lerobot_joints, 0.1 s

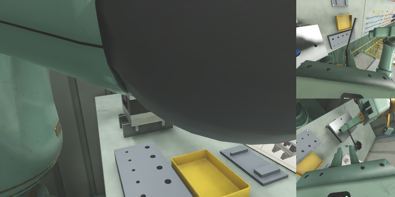R joints 75 40 -46 110 -108 98 59, 458 -78 303, 0 71 -71, 40 65 65, 22. L joints 62 16 -36 113 127 -125 102, 413 -1 264, -11 -64 -76, -29 -71 64, 4. Torso joints 306. Base. Camera 265 -479 287, 26 92 -27, 95 -29 -7
{"right_j1.pos": 74.7, "right_j2.pos": 40.0, "right_j3.pos": -46.0, "right_j4.pos": 110.3, "right_j5.pos": -108.0, "right_j6.pos": 97.7, "right_j7.pos": 58.8, "right_grip.pos": 20, "left_j1.pos": 61.9, "left_j2.pos": 16.4, "left_j3.pos": -36.3, "left_j4.pos": 112.9, "left_j5.pos": 127.3, "left_j6.pos": -124.8, "left_j7.pos": 102.3, "left_grip.pos": 4, "t1.pos": 305.8, "forward.pos": 0.0, "left.pos": 0.0, "turn_left.pos": 0.0}

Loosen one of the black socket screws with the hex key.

{"right_j1.pos": 73.5, "right_j2.pos": 41.3, "right_j3.pos": -44.5, "right_j4.pos": 111.9, "right_j5.pos": -108.0, "right_j6.pos": 98.3, "right_j7.pos": 66.8, "right_grip.pos": 20, "left_j1.pos": 63.1, "left_j2.pos": 16.5, "left_j3.pos": -36.4, "left_j4.pos": 111.5, "left_j5.pos": 131.4, "left_j6.pos": -128.7, "left_j7.pos": 98.6, "left_grip.pos": 0, "t1.pos": 304.9, "forward.pos": 0.1, "left.pos": 0.2, "turn_left.pos": 0.0}
